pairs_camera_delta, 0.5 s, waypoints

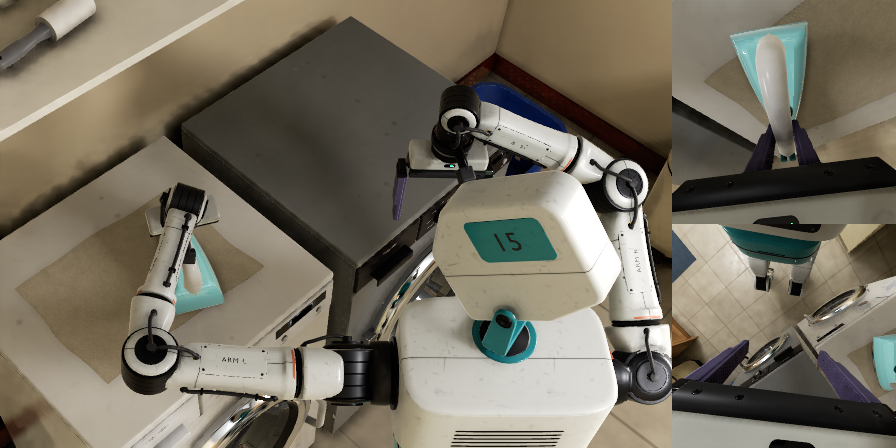R 179 -22 1647, -6 62 78, -100 -2 -7, 128. L -315 10 1819, -22 18 96, -94 22 -26, 29. Camera 1567, 7 -62 -78

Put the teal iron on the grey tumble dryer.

R: position x=+1 y=+0 z=-1 rotation rx=+0.0 ry=+0.0 rz=+0.0 | L: position x=+62 y=-63 z=-7 rotation rx=+1.0 ry=-0.1 rz=+0.3 grip=-29
